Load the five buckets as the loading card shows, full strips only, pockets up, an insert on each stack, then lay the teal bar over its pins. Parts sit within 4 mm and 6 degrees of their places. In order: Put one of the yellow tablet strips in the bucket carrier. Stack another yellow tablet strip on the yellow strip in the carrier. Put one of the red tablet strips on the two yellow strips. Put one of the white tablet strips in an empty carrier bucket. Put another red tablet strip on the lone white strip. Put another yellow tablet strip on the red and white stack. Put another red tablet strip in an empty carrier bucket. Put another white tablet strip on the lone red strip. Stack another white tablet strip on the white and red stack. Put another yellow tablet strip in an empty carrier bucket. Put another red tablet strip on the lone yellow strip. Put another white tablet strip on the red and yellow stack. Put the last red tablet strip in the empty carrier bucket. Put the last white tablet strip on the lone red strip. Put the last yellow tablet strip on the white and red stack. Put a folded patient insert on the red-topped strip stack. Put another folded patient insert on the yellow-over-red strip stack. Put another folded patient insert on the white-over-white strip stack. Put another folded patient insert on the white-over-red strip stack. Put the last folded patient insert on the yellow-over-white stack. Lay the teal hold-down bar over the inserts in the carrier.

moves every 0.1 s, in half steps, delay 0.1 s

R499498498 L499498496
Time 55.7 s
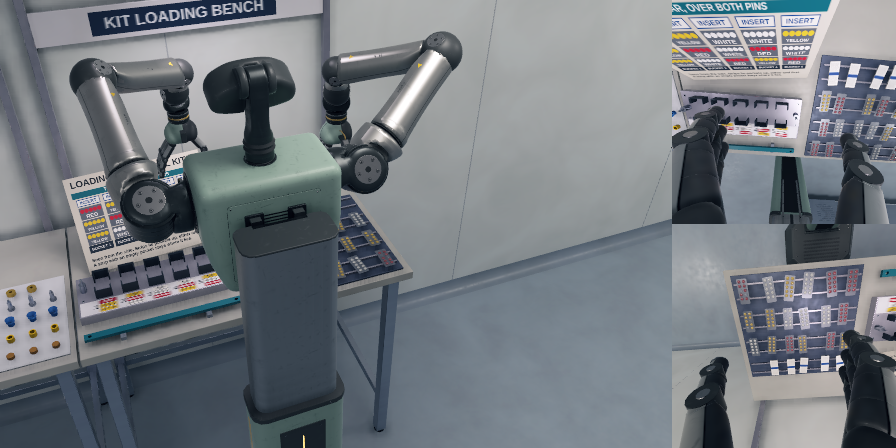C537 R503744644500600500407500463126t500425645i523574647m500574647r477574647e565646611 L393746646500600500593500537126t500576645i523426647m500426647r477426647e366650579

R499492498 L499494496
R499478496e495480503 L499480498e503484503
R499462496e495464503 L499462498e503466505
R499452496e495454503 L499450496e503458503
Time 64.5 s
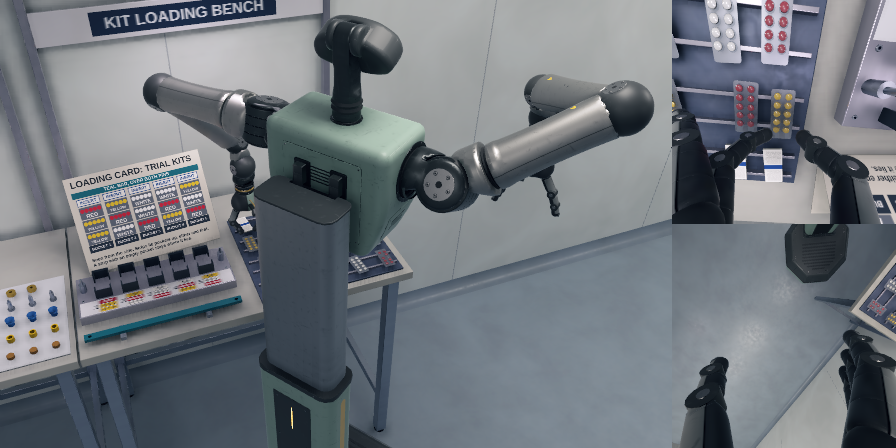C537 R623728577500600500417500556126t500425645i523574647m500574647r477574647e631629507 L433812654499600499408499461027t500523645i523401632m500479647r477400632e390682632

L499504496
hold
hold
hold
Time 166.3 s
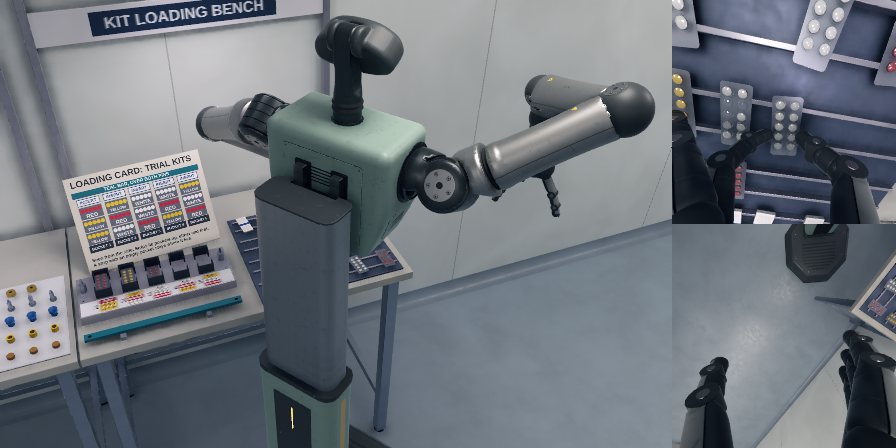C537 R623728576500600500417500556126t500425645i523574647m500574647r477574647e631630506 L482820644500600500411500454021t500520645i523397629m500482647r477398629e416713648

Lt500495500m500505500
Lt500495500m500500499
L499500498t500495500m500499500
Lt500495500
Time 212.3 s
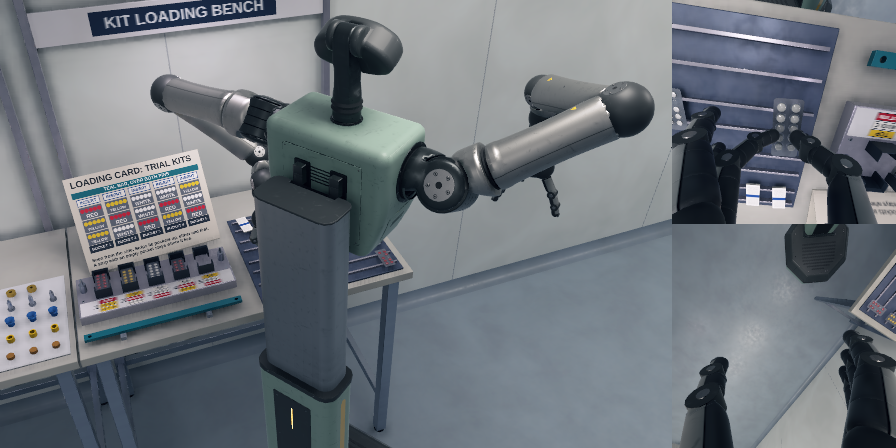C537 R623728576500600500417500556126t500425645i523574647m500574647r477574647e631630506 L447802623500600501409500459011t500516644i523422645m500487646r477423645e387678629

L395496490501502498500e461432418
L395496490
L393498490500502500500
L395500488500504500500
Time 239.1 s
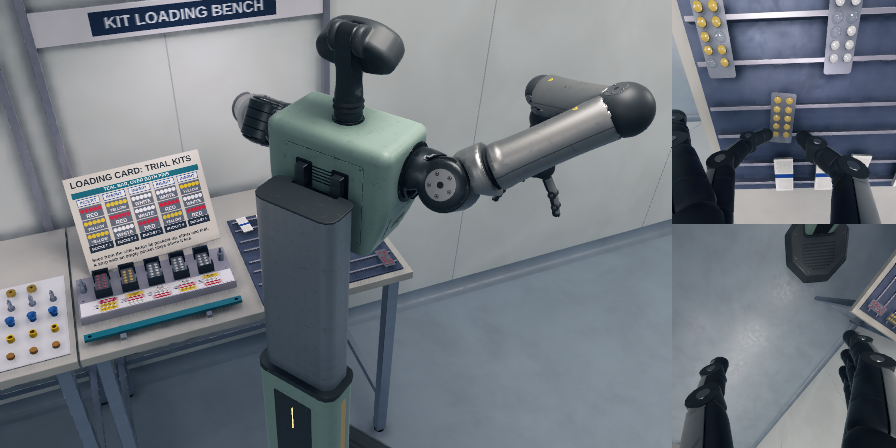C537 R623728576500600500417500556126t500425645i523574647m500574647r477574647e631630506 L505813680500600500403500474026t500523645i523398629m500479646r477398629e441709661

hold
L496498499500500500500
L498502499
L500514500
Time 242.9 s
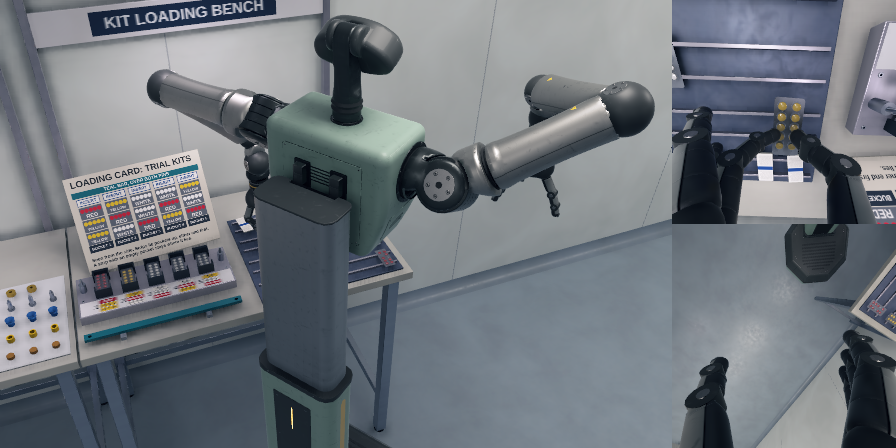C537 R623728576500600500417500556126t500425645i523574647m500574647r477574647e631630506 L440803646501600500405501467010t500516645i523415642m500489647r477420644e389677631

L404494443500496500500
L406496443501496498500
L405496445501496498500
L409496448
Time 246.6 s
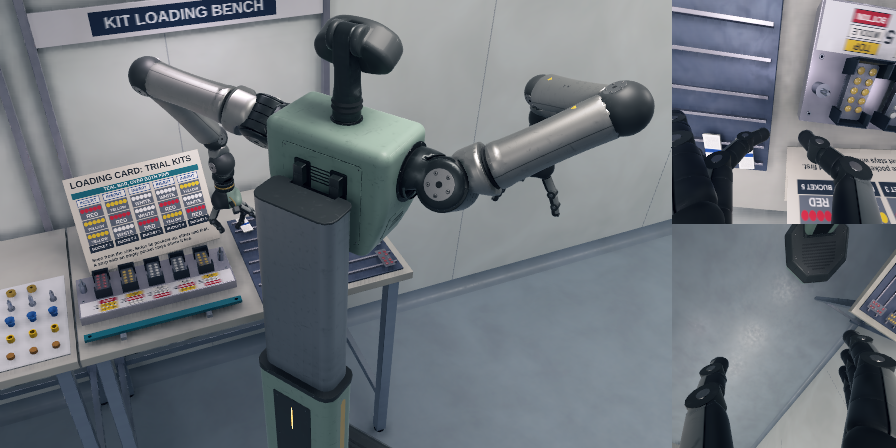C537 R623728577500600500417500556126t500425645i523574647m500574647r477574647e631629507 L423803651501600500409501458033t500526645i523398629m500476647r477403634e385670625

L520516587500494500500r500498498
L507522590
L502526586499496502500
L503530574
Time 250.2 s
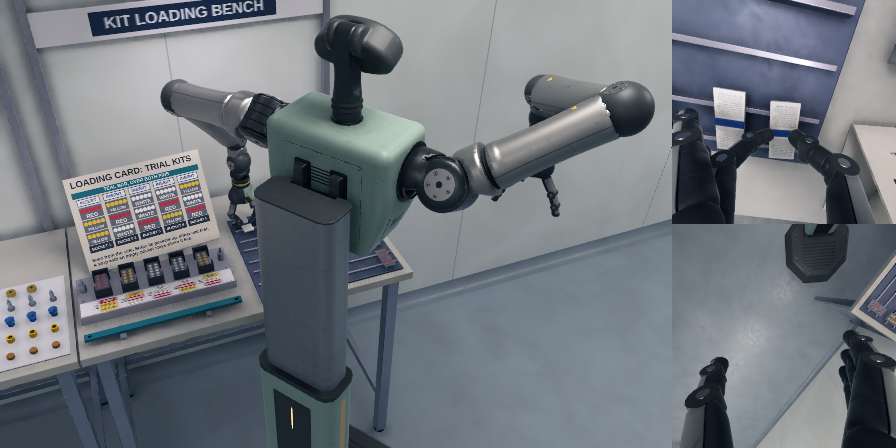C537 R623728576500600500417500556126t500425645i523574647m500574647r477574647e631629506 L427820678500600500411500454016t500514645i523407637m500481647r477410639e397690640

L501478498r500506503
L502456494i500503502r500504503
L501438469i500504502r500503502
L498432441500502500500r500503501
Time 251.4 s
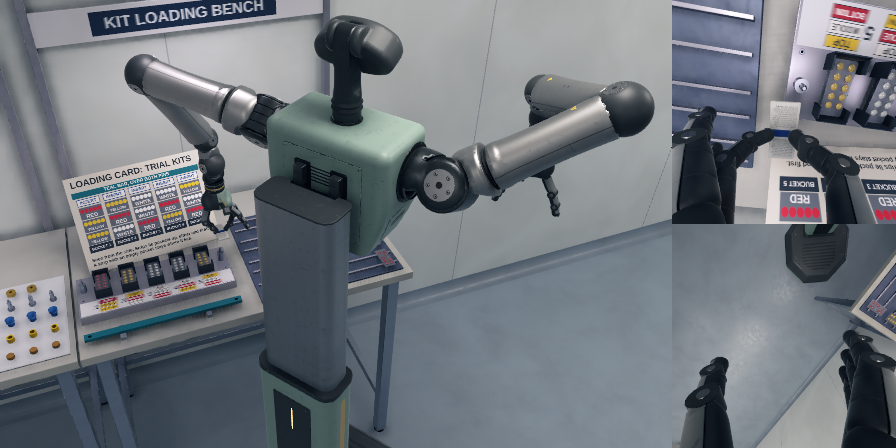C537 R623728576500600500417500556126t500425645i523574647m500574647r477574647e631629507 L408802641500600500410500457016t500514645i523419644m500481647r477421645e383662617

L404500443500504500500e495468467
L406498443
L408496444500502500500
L408498444500502500500
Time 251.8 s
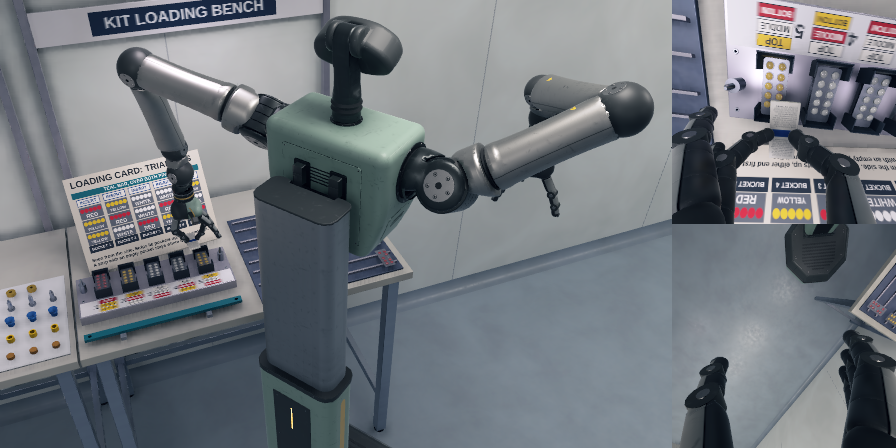C537 R623728576500600500417500556126t500425645i523574647m500574647r477574647e631630507 L387802629500600500409500459016t500514645i523419644m500481647r477422645e382656611

L408500444500502500500
L410502445500502500500
L410500445500502500500
L412500445502504501500e493510488
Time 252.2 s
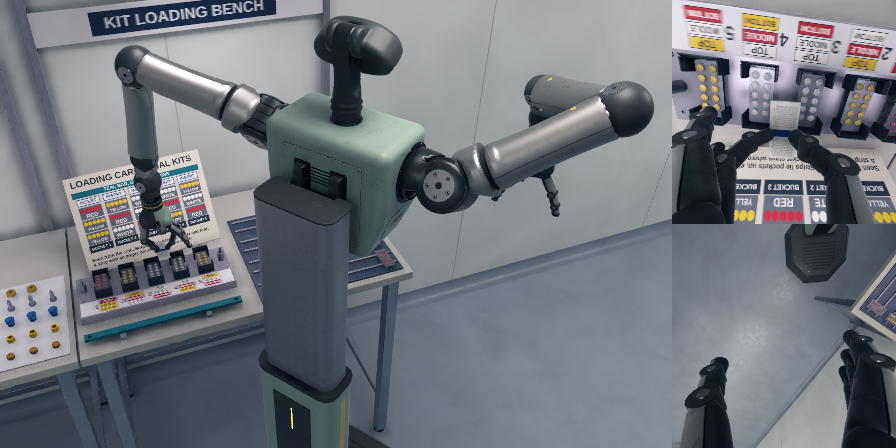C537 R623728576500600500417500556126t500425645i523574647m500574647r477574647e631630507 L366802618500600500408500460016t500514645i523419644m500481647r477422645e382655610

L412498443
L414498444
L437498459500502500500
L464498475499502502500e498514506
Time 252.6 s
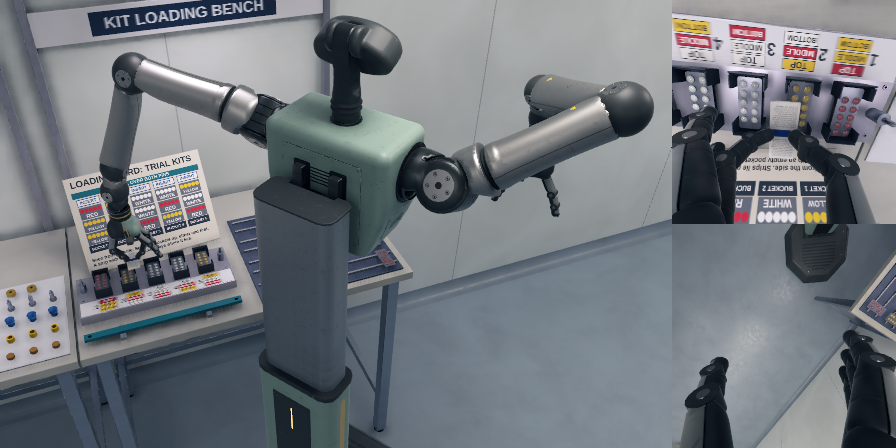C537 R623728576500600500417500556126t500425645i523574647m500574647r477574647e631630507 L349802608501600500407501462016t500514645i523419644m500481647r477422645e380660608

L474498482e508520538
L472496483e519534570
L475496484e523554578
L479500479e520560560
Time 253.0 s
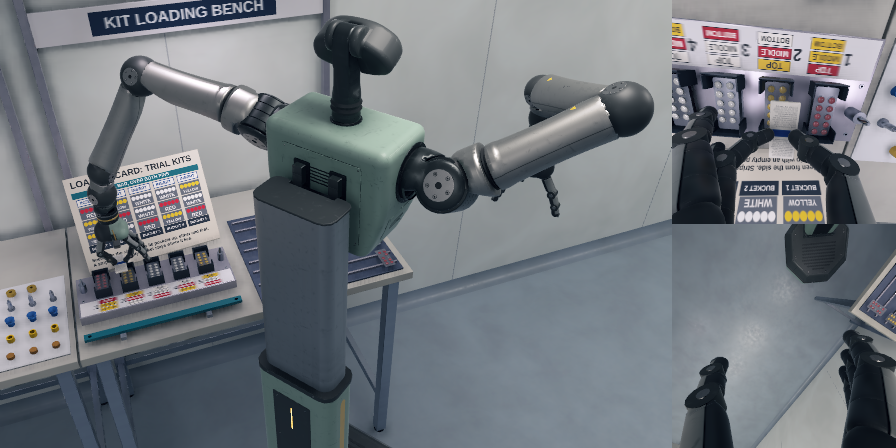C537 R623728576500600500417500556126t500425645i523574647m500574647r477574647e631630507 L343802605499600500407499463016t500514645i523419644m500481647r477422645e384667621

L478502477e511556532
L467504478502502501500
L456508473
L455514468
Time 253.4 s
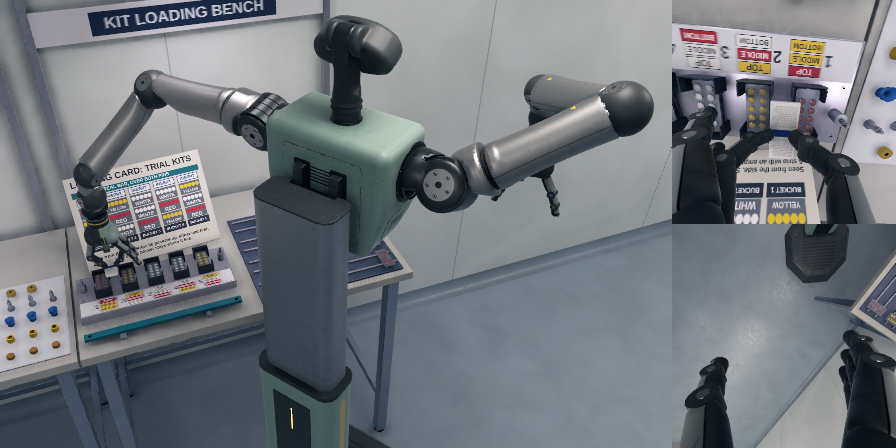C537 R623728576500600500417500556126t500425645i523574647m500574647r477574647e631630507 L335803600499600500407499463016t500514645i523419644m500481647r477422645e386683626

L469520476501500498500
L485524487e499546481
L495516494
hold
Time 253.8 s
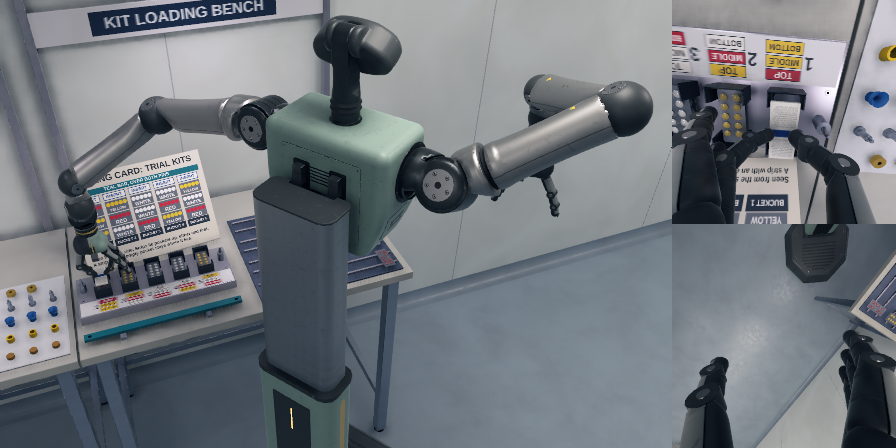C537 R622728577500600500417500556126t500425645i523574647m500574647r477574647e631630507 L330808597500600500407500463016t500514645i523419644m500481647r477422645e386695623

hold
hold
L501506498
L501516496499500502500
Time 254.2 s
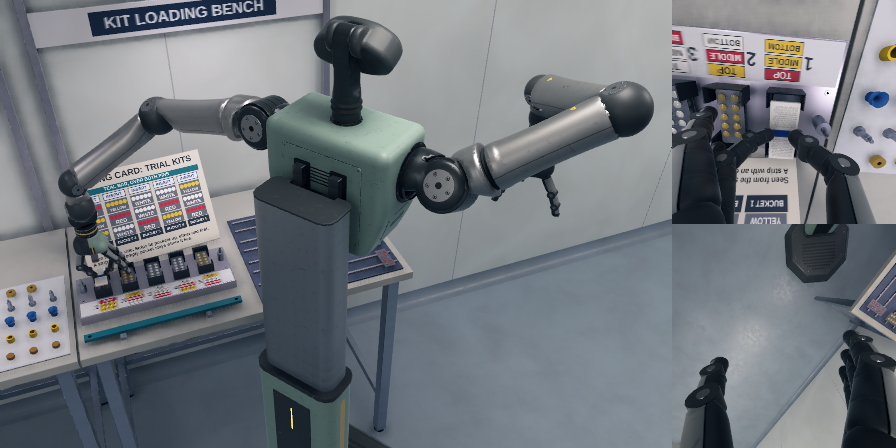C537 R623728576500600500417500556126t500425645i523574647m500574647r477574647e631630507 L331808597500600500407500463016t500514645i523419644m500481647r477422645e386695623

L501518496
L499514498e498508493
L499508498e498502493
hold
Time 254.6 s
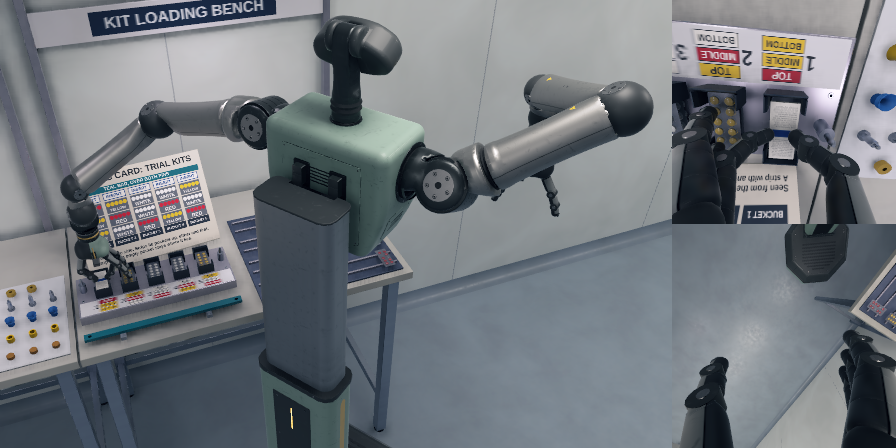C537 R623728577500600500417500556126t500425645i523574647m500574647r477574647e631629507 L330811597499600500407499463016t500514645i523419644m500481647r477422645e386697622

hold
hold
L501498498t500487494i500501500
Lt500493496i500495497m500516494r500494497
L501496498t500503499i500487492m500505498r500486492
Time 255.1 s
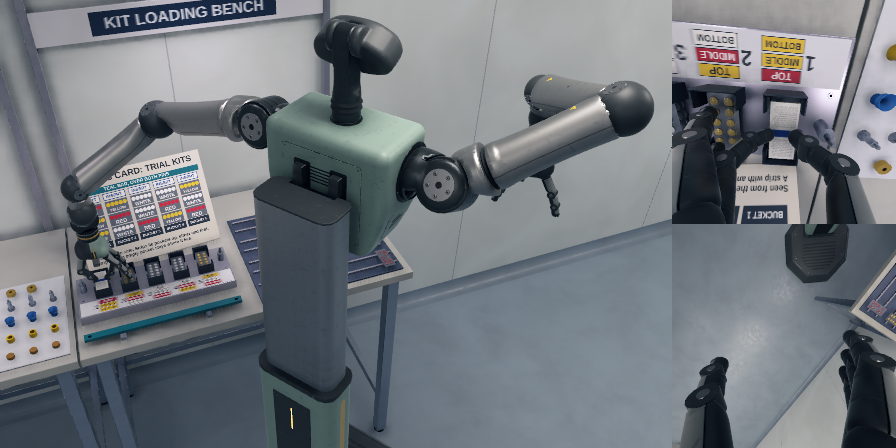C537 R623728576500600500417500556126t500425645i523574647m500574647r477574647e631629507 L331811597499600500407499463016t500514645i523420644m500481647r477422645e386696622

L501492498t500510500i500483490m500496500r500477485
L503474497t500510500i500484489m500494500e494470505
L508458500t500504501i500488491m500497501r500488491e493446510
L534456518t500504500m500497500
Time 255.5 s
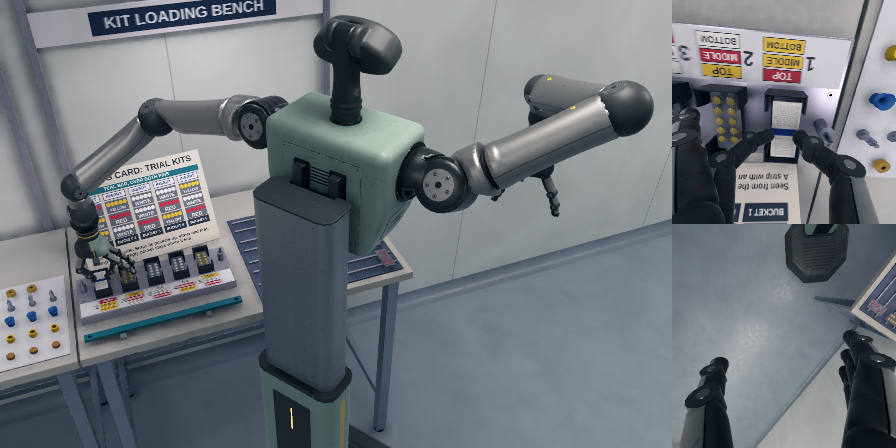C537 R623728577500600500417500556126t500425645i523574647m500574647r477574647e631629507 L331808597499600500407499463027t500522645i523402633m500479646r477400632e385690623

L568468539t500503500m500497500
L591482552
L597494553
L596498555
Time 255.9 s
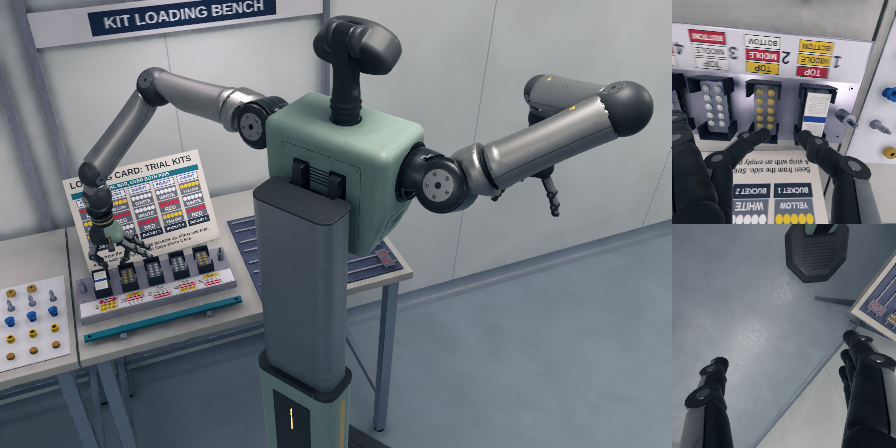C537 R623728576500600500417500556126t500425645i523574647m500574647r477574647e631630507 L346803606499600500407499463032t500525645i523397629m500476646r477397629e388669630

L595498555
L595498555
L595498555
L596498555501498498500
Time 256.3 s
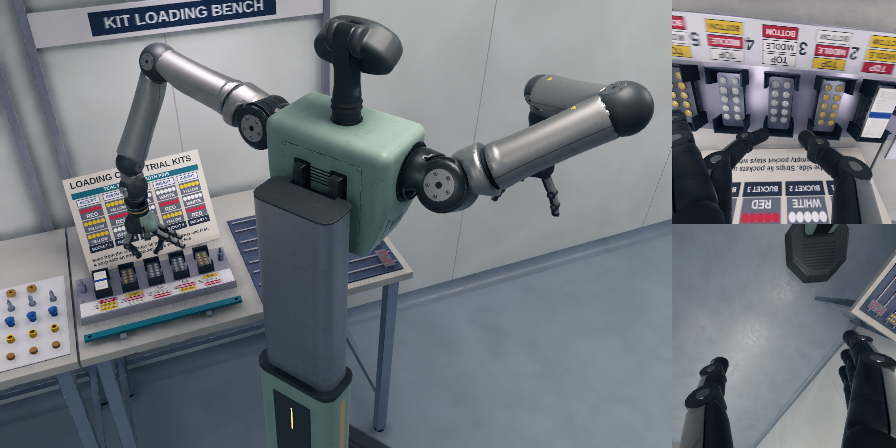C537 R623728576500600500417500556126t500425645i523574647m500574647r477574647e631629507 L368802618499600500407499463033t500526645i523397629m500475646r477397629e391658631

L595498555
L593498552
L593498552
L591496552
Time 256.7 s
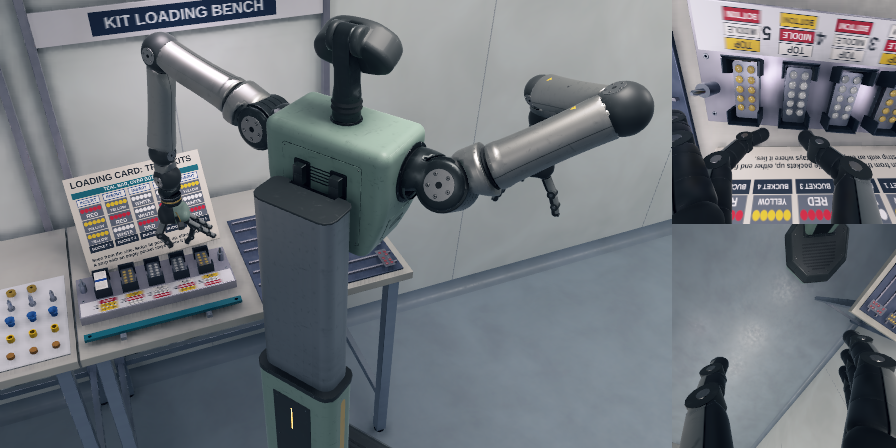C537 R623728577500600500417500556126t500425645i523574647m500574647r477574647e631630507 L389802630499600500407500462033t500526645i523397629m500475646r477397629e393654631

L595494555
L595494555
L595498559
L589504559
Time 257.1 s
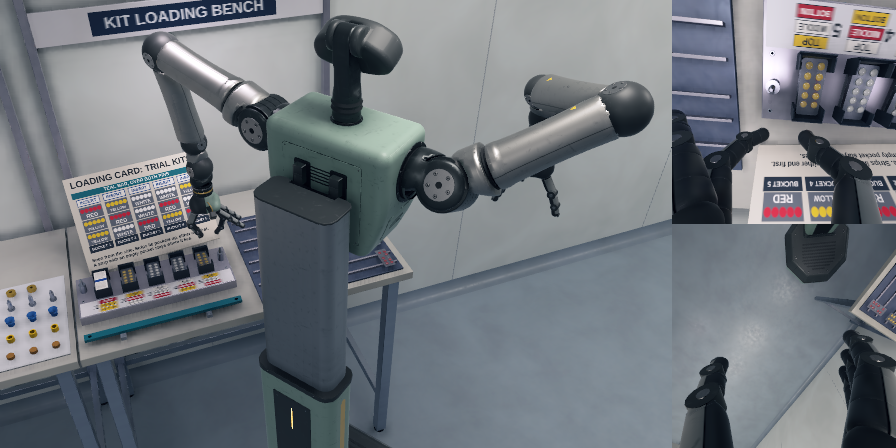C537 R623728576500600500417500556126t500425645i523574647m500574647r477574647e631630507 L410802642499600500407500462033t500526645i523397629m500475646r477397629e393657632

L587508565
L579510573
L572512583
L559516590
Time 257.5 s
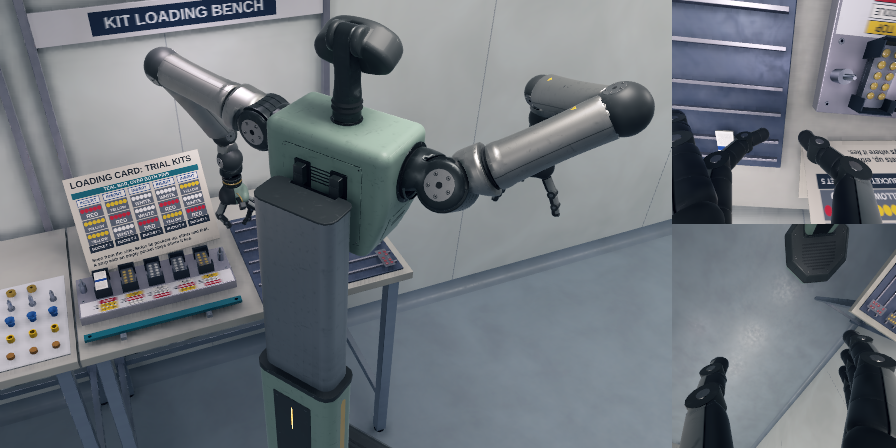C537 R623728576500600500417500556126t500425645i523574647m500574647r477574647e631630507 L428804657500600500407500462033t500526645i523397629m500475646r477397629e392672635

L548522593500498500500
L539526588
L536530583
L527528558
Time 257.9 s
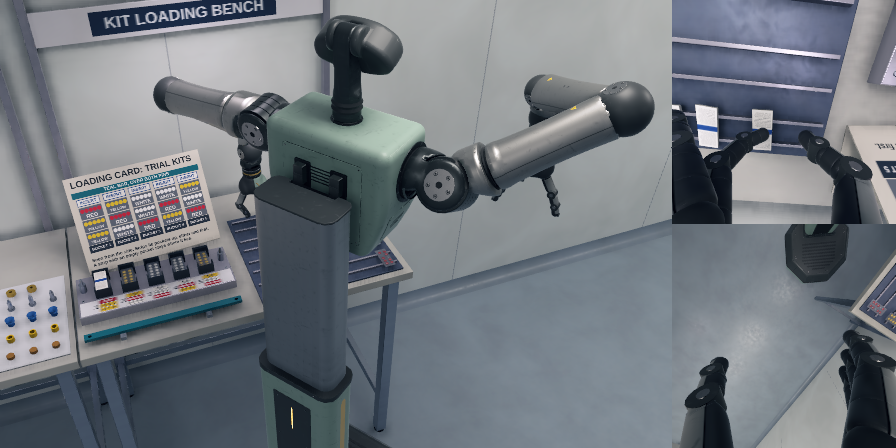C537 R623728577500600500417500556126t500425645i523574647m500574647r477574647e631630506 L439809678500600499408500462033t500526645i523397629m500475646r477397629e396695638

L516524532
L505512510
hold
L499498498
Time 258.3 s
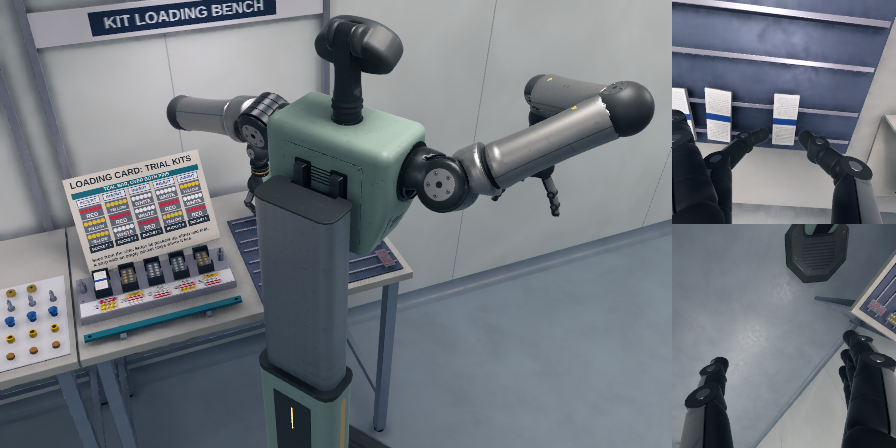C537 R623728577500600500417500556126t500425645i523574647m500574647r477574647e631630506 L442814684500600499408500462033t500526645i523397629m500475646r477397629e399701639

hold
L501502498
L502514499
L503528497
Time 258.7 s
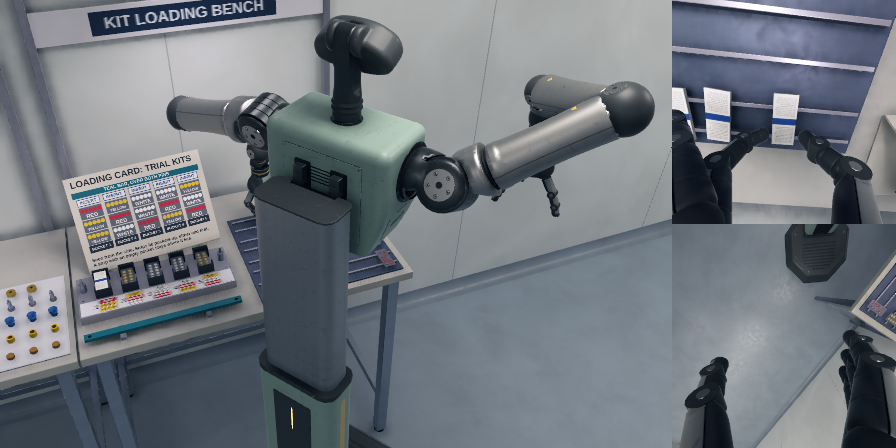C537 R623728576500600500417500556126t500425645i523574647m500574647r477574647e631630506 L442814684500600500408500462033t500526645i523397629m500475646r477397629e400702639

L502532494
L499524496
L501512496
hold
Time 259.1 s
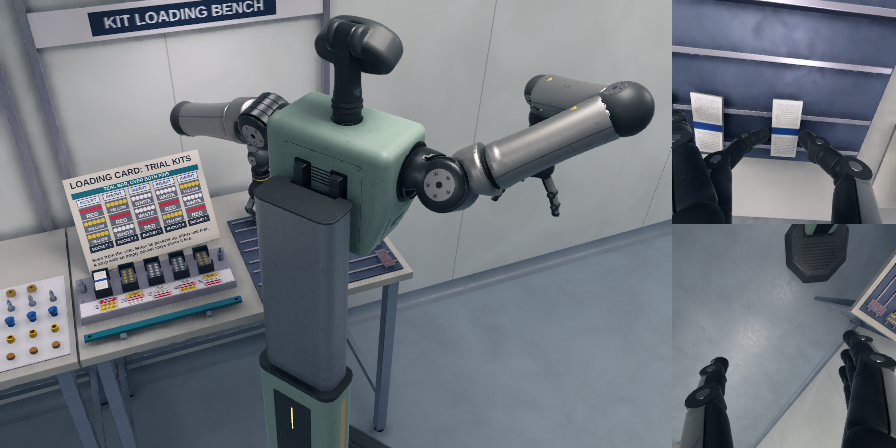C537 R623728576500600500417500556126t500425645i523574647m500574647r477574647e631630506 L442821684500600500408500462033t500526645i523397629m500475646r477397629e401706639

hold
Lt500498500m500501500
Lt500495500m500505500
hold
Lt500495500m500505500
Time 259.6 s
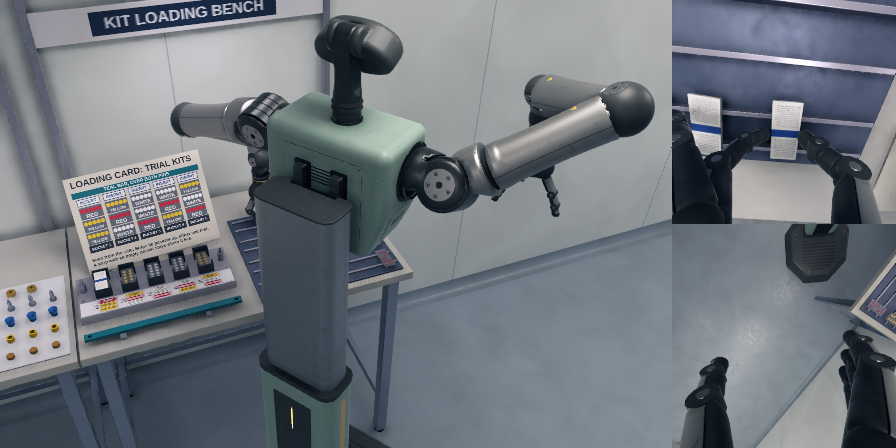C537 R623728576500600500417500556126t500425645i523574647m500574647r477574647e631630506 L443821684500600500408500462028t500523645i523397629m500478646r477397629e401706639

Lt500498500m500500501
Lt500496499i500501501m500507498r500501501
Lt500496498i500503502m500509497r500503502
Lt500494498i500504503m500510497r500504503
Li500504503r500504503
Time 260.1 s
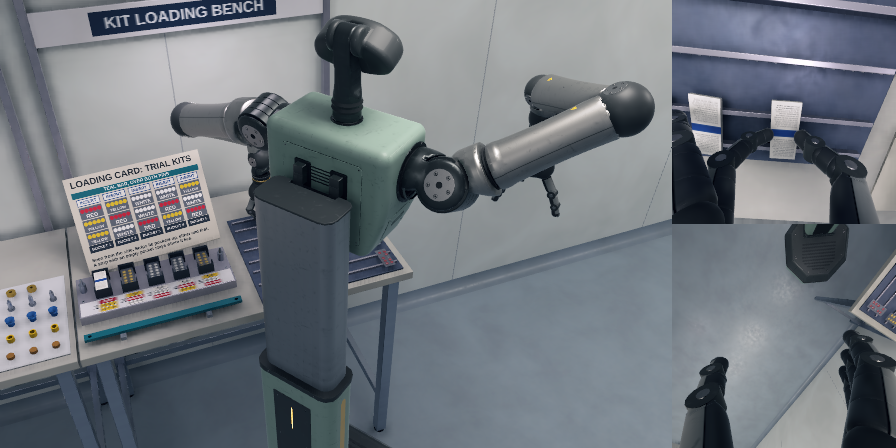C537 R623728576500600500417500556126t500425645i523574647m500574647r477574647e631630506 L443820684500600500408500462019t500519644i523400631m500483645r477400631e401706639

Lt500495499i500506505m500507498r500506505
Lt500495499i500506505m500508498r500506505
L501496498t500494499i500506505m500509497r500506505
L499478498t500493498i500505504m500510496r500505504
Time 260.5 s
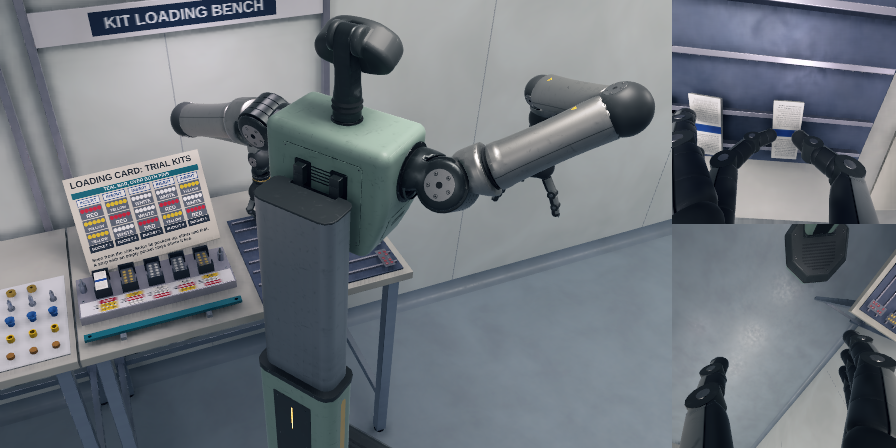C537 R623728576500600500417500556126t500425645i523574647m500574647r477574647e631630506 L443820684500600500408500462016t500518644i523406636m500484646r477406636e401706639

L496454493m500511495
L486436469t500492497i500501501m500513495r500501500
L476434439t500491496m500514494
L463450418t500490496m500515494r500500499
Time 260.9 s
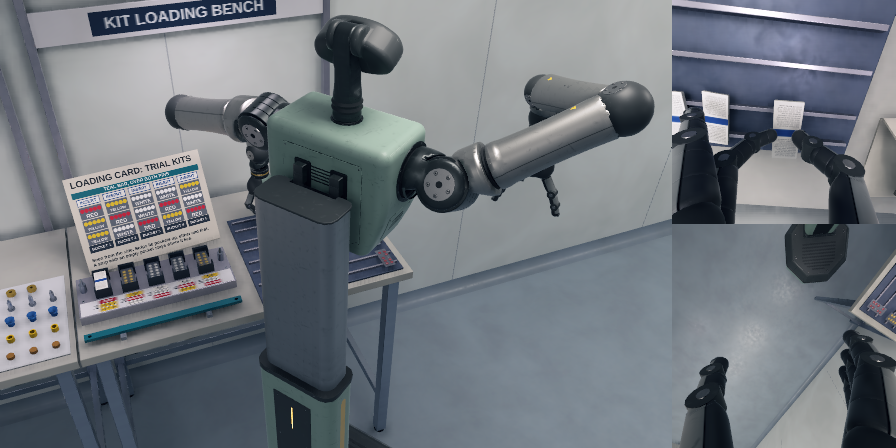C537 R623728577500600500417500556126t500425645i523574647m500574647r477574647e631630506 L440810680500600500408500462016t500518644i523409639m500485645r477410639e395692638

L455466404t500489495i500501501m500516493r500506503
L451478403
L444482407i500502501r500507504
L434484412499502498500r500507504
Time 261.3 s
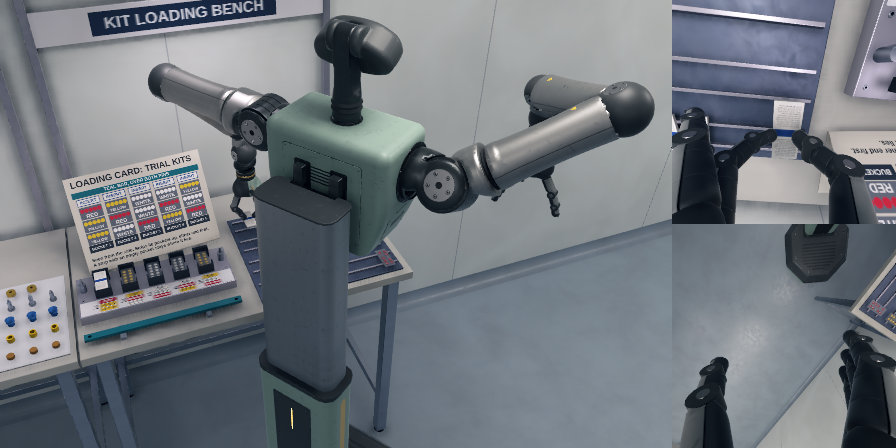C537 R623728576500600500417500556126t500425645i523574647m500574647r477574647e631630506 L430803660499600500408500462016t500518644i523410639m500485645r477414641e392668635

L427486421i500502501r500506503
L417490426i500504502r500505503
L413496433500500500500
L413500439i500505503r500502501
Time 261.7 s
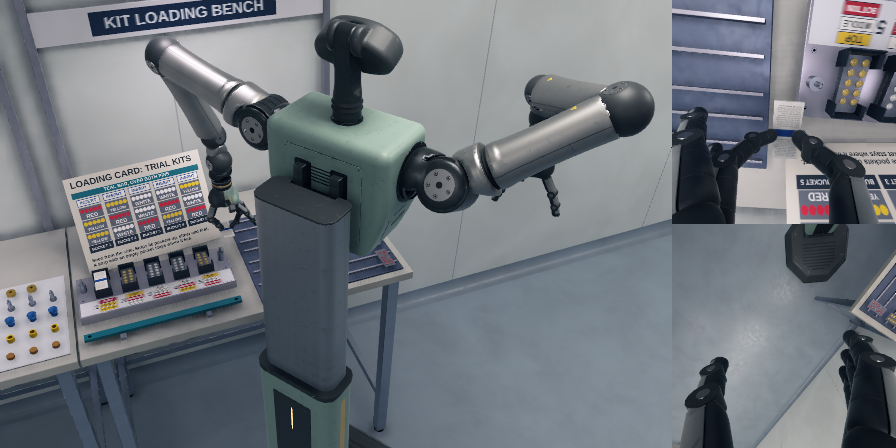C537 R623728576500600500417500556126t500425645i523574647m500574647r477574647e631630507 L413801643500600500407500462016t500518644i523413641m500485645r477421645e394655633

L410502438i500505502
L408502438
L408502438
L409500440i500504502
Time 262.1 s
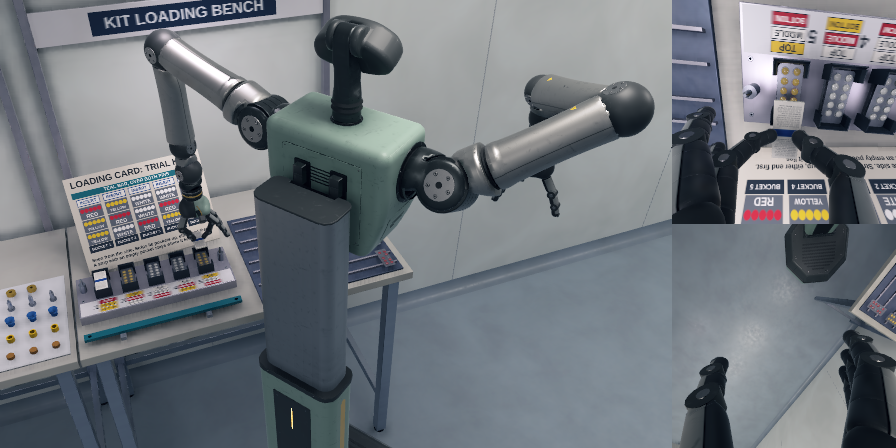C537 R623728576500600500417500556126t500425645i523574647m500574647r477574647e631630507 L393802631500600500407500462016t500518644i523419644m500485645r477422645e394654633

L407498440
L409498440
L409498440502502501500
L409498442
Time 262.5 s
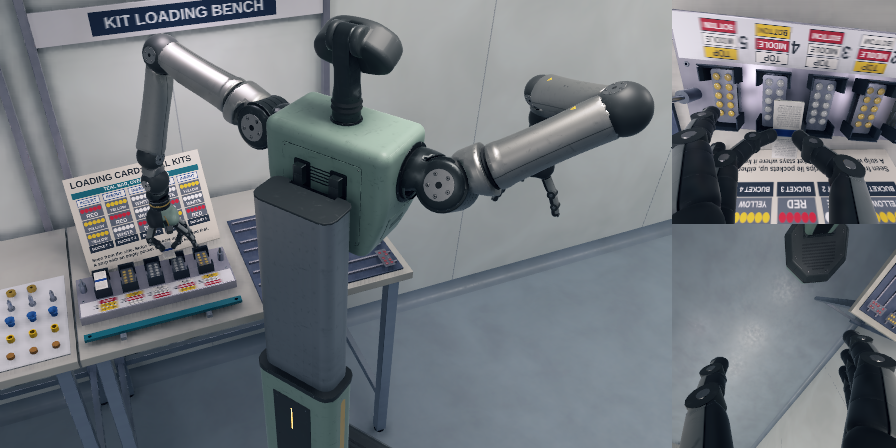C537 R623728576500600500417500556126t500425645i523574647m500574647r477574647e631630507 L372802618500600500407500463016t500518644i523422645m500485645r477422645e392659632

L410502443
L416508444
L429516450
L457524469
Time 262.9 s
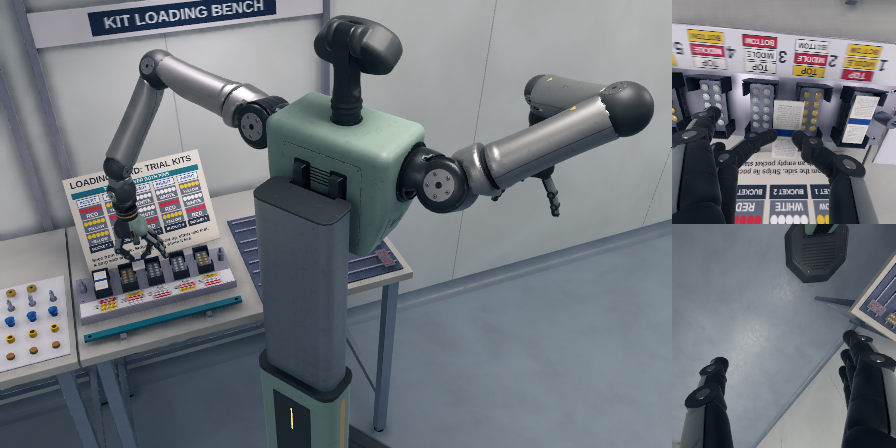C537 R623728576500600500417500556126t500425645i523574647m500574647r477574647e631630507 L352803607500600500407500463016t500518644i523423645m500485645r477422645e388671630

L484526485
L498516493
L501504496499500502500
hold
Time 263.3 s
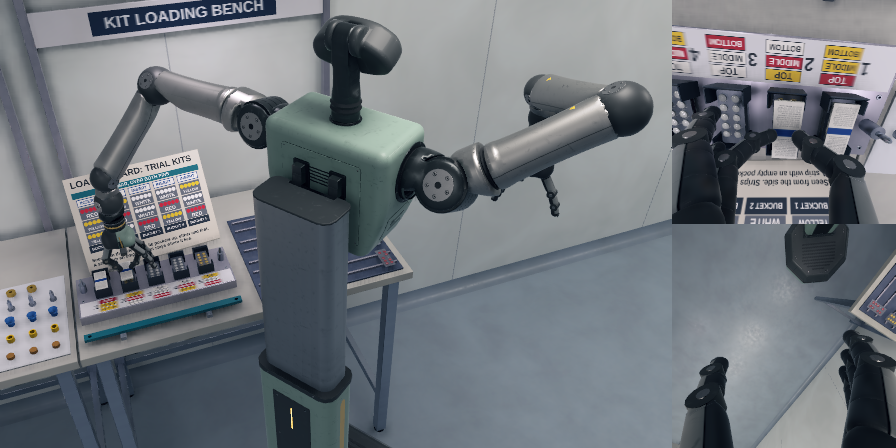C537 R623728577500600500417500556126t500425645i523574647m500574647r477574647e631630507 L349808604500600500407500463016t500518644i523423645m500485645r477422645e387676629

hold
hold
hold
L502506499
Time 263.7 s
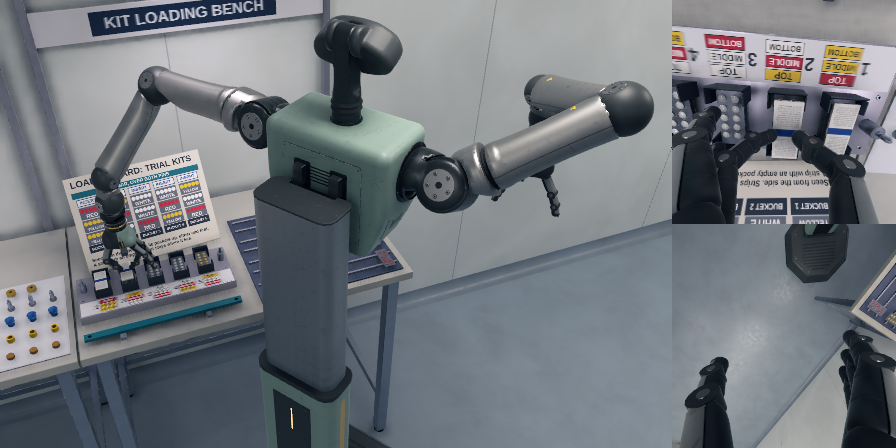C537 R623728576500600500417500556126t500425645i523574647m500574647r477574647e631630507 L349808604500600500407500463016t500518644i523423645m500485645r477422645e387676629

L504516499
L502518499
L501514498
L501508498
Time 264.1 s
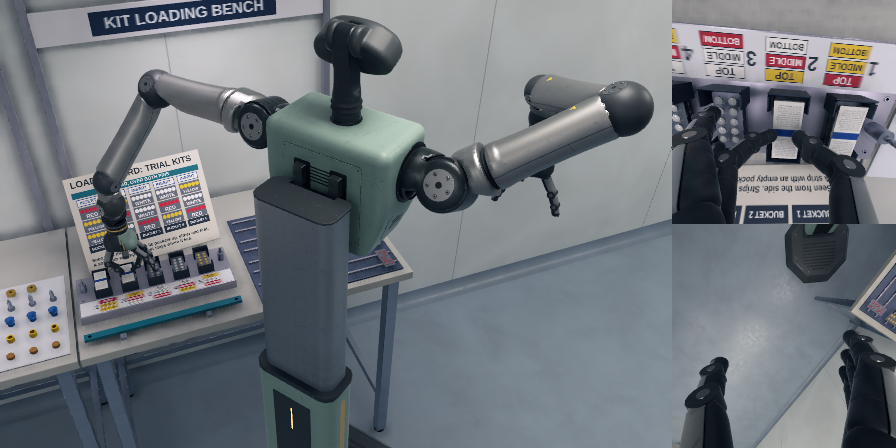C537 R623728577500600500417500556126t500425645i523574647m500574647r477574647e631630507 L349811604500600500407500463016t500518644i523423645m500485645r477422645e387679628

hold
hold
hold
hold
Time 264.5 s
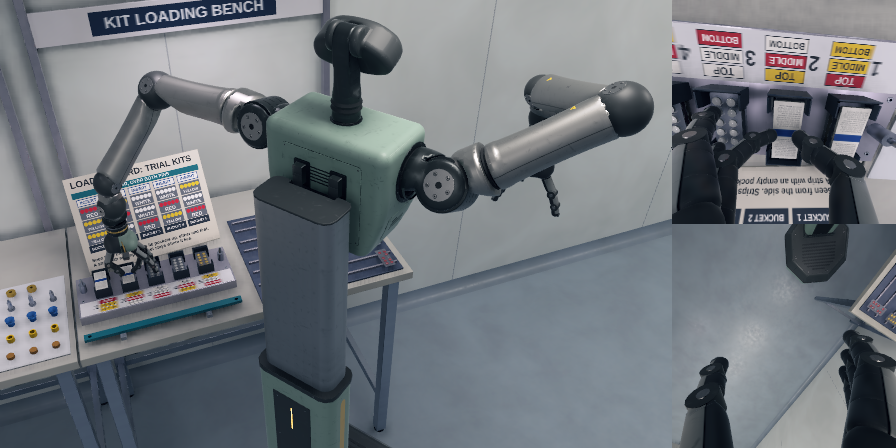C537 R623728576500600500417500556126t500425645i523574647m500574647r477574647e631630507 L349812604500600500407500463016t500518644i523423645m500485645r477422645e387679628

Lt500490496i500498499m500515493r500498499
L501496496t500496498i500489494m500507497r500489494
Lt500504500i500486492m500497500r500483490
L499492498t500507501i500482489m500492501r500482489
L502474499t500507501i500484489m500490502r500485489
L510456503t500503501m500495501r500490492
